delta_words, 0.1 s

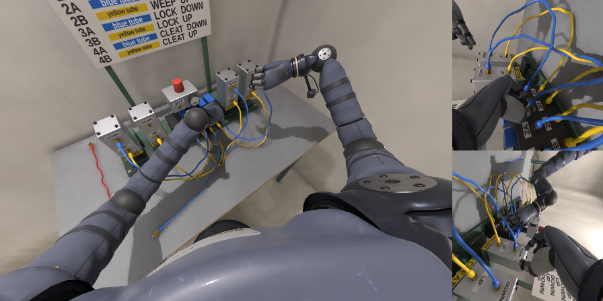R 107 355 526, -59 50 63, -73 0 -68, 12, tips 15 28 124, 15 66 125, 7 44 75, -10 40 66, -21 39 60. L -72 495 464, -38 78 50, -80 0 -60, 1, tips 17 -35 124, 17 -57 125, 7 -45 63, -10 -43 56, -22 -42 51. Base. Camera 601, 0 85 53, 100 0 0

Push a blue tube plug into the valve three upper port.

R left 1 down 1 away 1 tipaway 0 close 1t501500500i500500500m500500500r500500500l500500500 L left 1 down 1 away 1 tipaway 0 close 1t501476490i503522490m500500500r500500500l500500500 B500500500
